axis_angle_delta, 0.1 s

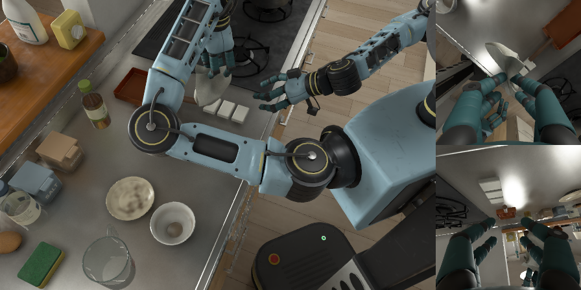R 396 134 170, 54 61 -58, -67 72 14, 39, tips 19 -28 131, 19 28 131, -19 28 131, -19 -28 131. L 431 263 284, 0 0 -100, 100 2 0, 2, tips 19 8 131, 19 -9 131, -19 -20 131, -19 20 132. Camera -155 494 895, 51 -21 -83, -37 -93 0

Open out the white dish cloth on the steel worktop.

right position: -0.3 2.1 -0.7; rotation: 0.41 -0.73 0.55 13.5; gripper: 4.0; thumb: 0.0 0.0 0.0; index: 0.0 0.1 0.0; middle: 0.0 0.1 0.0; ring: 0.0 -0.1 0.0
left position: -0.8 -0.8 1.3; rotation: -0.01 0.01 1.00 9.0; gripper: 0.1; thumb: 0.0 -0.1 -0.1; index: 0.0 0.3 -0.1; middle: 0.0 0.0 0.1; ring: 0.0 0.0 0.0
